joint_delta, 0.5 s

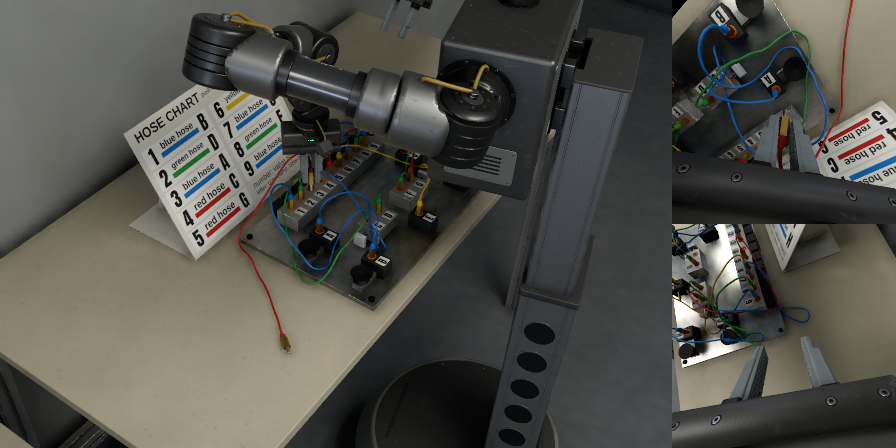R joints 105 92 -109 116 -60 22 -130, 383 -441 244, 20 54 -82, 94 -35 0, 40. L joints 102 11 -112 128 -66 -4 140, 379 94 198, 1 -3 -100, 89 45 0, 13. Torso joints 872. Base. Camera -114 1291 1232, 26 -70 -67, -93 -36 1

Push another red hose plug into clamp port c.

R499499499500502499500500 L429545550584583390184487 T501 B500500500
